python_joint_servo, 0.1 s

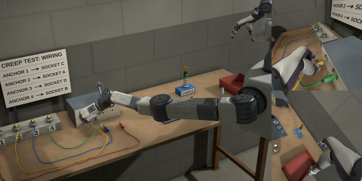R joints 13 85 41 113 92 -107 21, 368 -459 360, 0 0 -100, 100 0 0, 96, tips 15 -12 123, 21 106 124, 4 106 125, -13 107 122, -28 104 102. L joints 80 18 -83 25 46 -50 99, 855 344 57, 46 -20 -87, -41 -91 0, 1, tips 16 -36 123, 16 -59 124, 7 -45 63, -10 -43 56, -22 -42 51. Torso joints 656. Base. Camera -372 1426 1022, 57 -69 -45, -79 -62 -4
right.servo_j([0.232, 1.477, 0.710, 1.981, 1.609, -1.875, 0.365])
right.gripper.move(0.096)
right.move_thumb(0.015, -0.012, 0.123)
right.move_index(0.021, 0.106, 0.124)
right.move_middle(0.004, 0.106, 0.125)
right.move_ring(-0.013, 0.107, 0.122)
right.move_little(-0.028, 0.104, 0.102)
left.servo_j([1.393, 0.317, -1.450, 0.439, 0.803, -0.874, 1.720])
left.gripper.move(0.001)
left.move_thumb(0.016, -0.036, 0.123)
left.move_index(0.016, -0.059, 0.124)
left.move_middle(0.007, -0.045, 0.063)
left.move_ring(-0.010, -0.043, 0.056)
left.move_little(-0.022, -0.042, 0.051)
torso.move(0.656)
base.move(0.000, 0.000, 0.000)

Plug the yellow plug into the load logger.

right.servo_j([0.230, 1.478, 0.706, 1.977, 1.608, -1.869, 0.362])
left.servo_j([1.396, 0.251, -1.436, 0.323, 0.821, -0.837, 1.668])
left.gripper.move(0.000)
left.move_thumb(0.022, -0.069, 0.107)
left.move_index(0.023, -0.027, 0.106)
left.move_middle(0.007, -0.044, 0.063)
left.move_ring(-0.010, -0.043, 0.055)
left.move_little(-0.022, -0.042, 0.052)
